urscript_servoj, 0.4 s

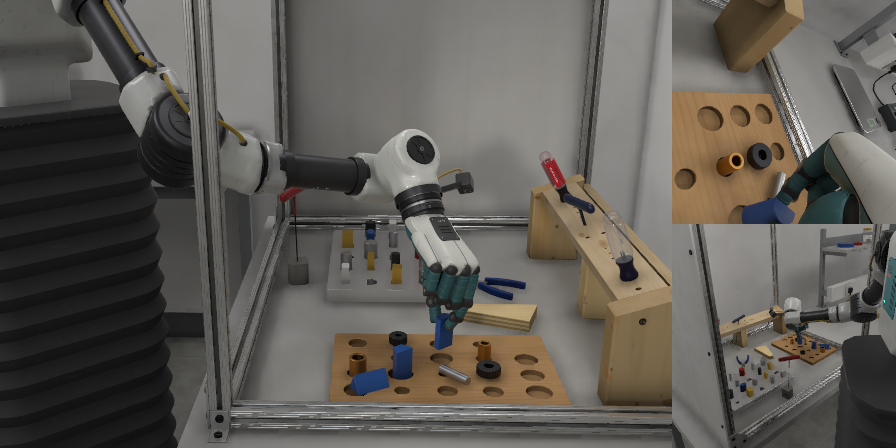R joints -1 46 74 8 -83 84, 292 -655 858, -18 1 -98, -5 -100 0, 3, tips 15 34 124, 16 60 125, 7 45 63, -10 42 56, -22 41 51. Torso joints 439. Base. Camera -414 -1327 1315, 58 75 -32, 79 -62 -1
servoj([-0.0113, 0.7963, 1.2885, 0.1445, -1.4532, 1.4737])
rq_move(246)
set_thumb([0.015, 0.034, 0.124])
set_index([0.016, 0.060, 0.125])
set_middle([0.007, 0.045, 0.063])
set_ring([-0.010, 0.042, 0.056])
set_little([-0.022, 0.041, 0.051])
set_torso([0.439])
set_base([0.000, 0.000, 0.0000])

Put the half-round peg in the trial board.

servoj([-0.0281, 0.8266, 1.3303, 0.1762, -1.4822, 1.4820])
rq_move(255)
set_thumb([0.016, 0.048, 0.120])
set_index([0.018, 0.047, 0.120])
set_ring([-0.010, 0.043, 0.056])
set_little([-0.021, 0.041, 0.051])
set_base([0.000, 0.000, -0.0003])
